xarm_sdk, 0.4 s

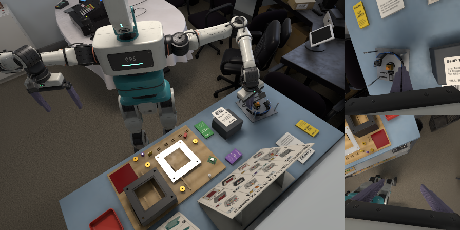R 330 -304 306, 0 0 -100, -1 -100 0, 128. L 255 591 78, -12 23 -97, 43 -86 -26, 2. Base. Camera 947 166 930, -63 0 -78, 9 99 -7
right.set_servo_cartesian([329.8, -304.0, 306.3, 179.8, -0.1, -0.5])
right.set_gripper_position(850)
left.set_servo_cartesian([254.9, 590.9, 78.0, -164.8, 0.1, 26.5])
left.set_gripper_position(13)
base.move(0.0, 0.0, 0.0)

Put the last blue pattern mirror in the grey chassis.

right.set_servo_cartesian([329.6, -304.2, 306.3, 179.8, -0.1, -0.5])
left.set_servo_cartesian([254.9, 590.5, 75.8, -164.8, -0.1, 26.5])
left.set_gripper_position(0)
base.move(0.0, -0.1, 0.0)
